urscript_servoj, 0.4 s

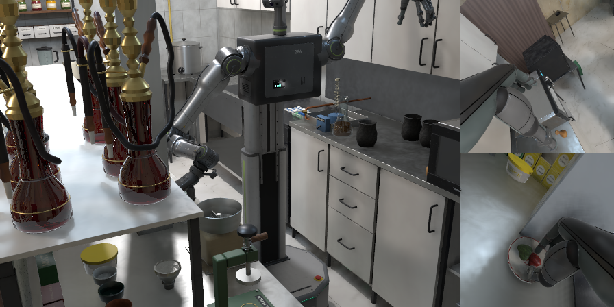R joints -15 39 114 -3 -100 95, 340 -624 905, 0 -7 -100, 0 -100 7, 17, tips 18 33 147, 18 83 150, 8 52 88, -12 48 78, -25 47 71. L joints 21 144 114 132 -55 25, 444 407 1588, 0 0 -100, -100 0 0, 114, tips 18 13 147, 25 -124 148, 5 -124 149, -15 -125 145, -33 -123 122. Torso joints 922. Camera 2057 -1169 1775, -86 39 -33, 42 91 -3
servoj([-0.2553, 0.6838, 1.9825, -0.0454, -1.7484, 1.6556]) # right
rq_move(217) # right
set_thumb([0.018, 0.033, 0.147]) # right
set_index([0.018, 0.083, 0.150]) # right
set_middle([0.008, 0.052, 0.088]) # right
set_ring([-0.012, 0.048, 0.078]) # right
set_little([-0.025, 0.047, 0.071]) # right
servoj([0.3686, 2.5061, 1.9982, 2.3111, -0.9674, 0.4371]) # left
rq_move(0) # left
set_thumb([0.018, 0.013, 0.147]) # left
set_index([0.025, -0.124, 0.148]) # left
set_middle([0.005, -0.124, 0.149]) # left
set_ring([-0.015, -0.125, 0.145]) # left
set_little([-0.033, -0.123, 0.122]) # left
set_torso([0.922])

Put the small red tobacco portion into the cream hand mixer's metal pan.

servoj([-0.2548, 0.6772, 1.9787, -0.0528, -1.7458, 1.6523]) # right
rq_move(254) # right
set_thumb([0.018, 0.041, 0.145]) # right
set_index([0.019, 0.069, 0.146]) # right
set_middle([0.008, 0.052, 0.083]) # right
set_ring([-0.012, 0.048, 0.073]) # right
set_little([-0.024, 0.048, 0.067]) # right
servoj([0.3677, 2.5075, 1.9970, 2.3128, -0.9670, 0.4356]) # left
